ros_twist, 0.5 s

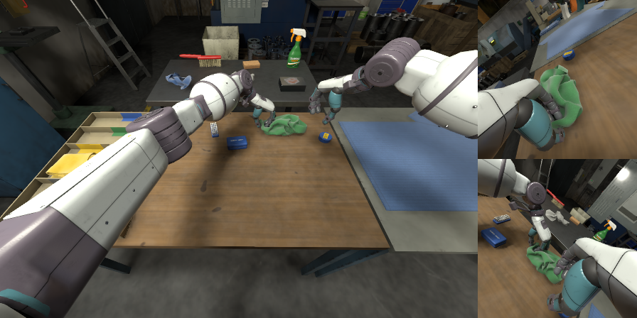R 752 -300 1005, 0 0 -100, 94 34 0, 44, tips 21 26 153, 30 90 154, 6 90 154. L 921 -121 821, 1 -1 -100, -21 98 -1, 17, tips 22 -41 152, 30 -77 154, 6 -80 153. Base. Head 0 50. Camera 203 0 1409, 64 0 -77, 0 -100 0

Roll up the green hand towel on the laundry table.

right_twist: {linear: {x: 0.000, y: -0.001, z: 0.001}, angular: {x: 0.00, y: 0.00, z: 0.00}}
right_gripper: {position: 0.044}
right_thumb: {thumb_x: 0.000, thumb_y: 0.000, thumb_z: 0.000}
right_index: {index_x: 0.000, index_y: 0.000, index_z: 0.000}
right_middle: {middle_x: 0.000, middle_y: 0.000, middle_z: 0.000}
left_twist: {linear: {x: 0.000, y: 0.000, z: 0.002}, angular: {x: 0.00, y: 0.00, z: 0.00}}
left_gripper: {position: 0.000}
left_thumb: {thumb_x: 0.005, thumb_y: -0.055, thumb_z: -0.018}
left_index: {index_x: 0.000, index_y: 0.035, index_z: -0.011}
left_middle: {middle_x: 0.000, middle_y: 0.019, middle_z: -0.006}
cmd_vel: {linear: {x: 0.000, y: 0.000}, angular: {z: 0.000}}
head: {pan: 0.00, tilt: 0.00}
